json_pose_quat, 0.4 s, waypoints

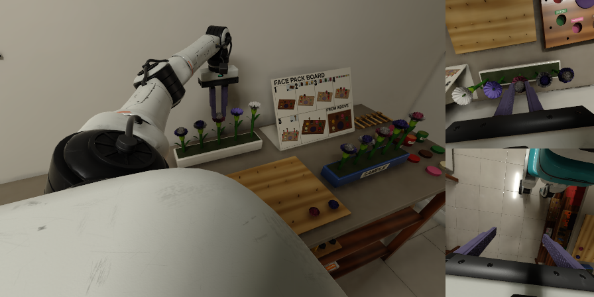R 331 -169 372, 0 0 -100, 0 100 0, 128. L 345 750 193, 0 0 -100, -100 1 0, 28. Base. Head 69 39. Camera 101 80 602, 28 72 -63, 93 -36 0
{"right": {"position": [0.331, -0.169, 0.372], "rotation": [0.000, 0.000, 1.000, 0.001], "gripper": 0.128}, "left": {"position": [0.345, 0.750, 0.193], "rotation": [0.000, 0.702, -0.712, 0.001], "gripper": 0.028}, "base": [0.000, 0.000, 0.000], "head": [1.201, 0.680]}

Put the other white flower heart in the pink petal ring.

{"left": {"position": [0.345, 0.751, 0.193], "gripper": 0.043}}
